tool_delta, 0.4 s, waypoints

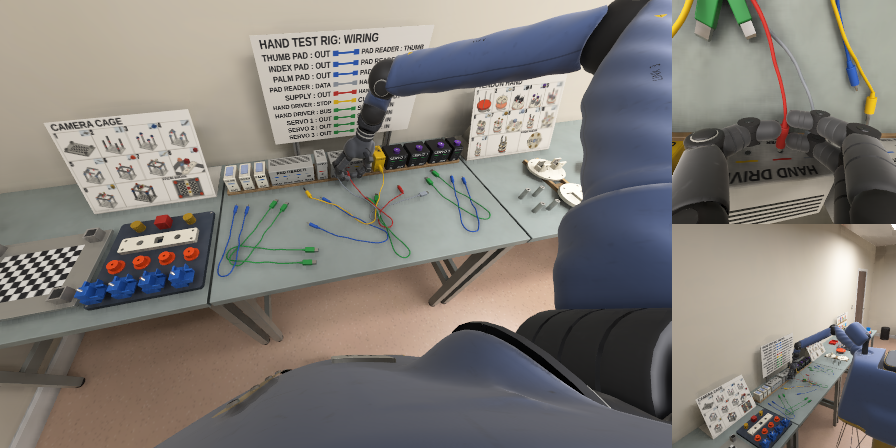R 47 582 680, -25 97 -1, -92 -24 -30, 5, tips 0 -15 158, 15 12 160, -15 13 160. Base. Head -12 52. Camera 618, 0 79 61, 100 0 0

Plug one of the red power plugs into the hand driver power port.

R497500500500500500495t500507496i500493497m500494497 B500500500
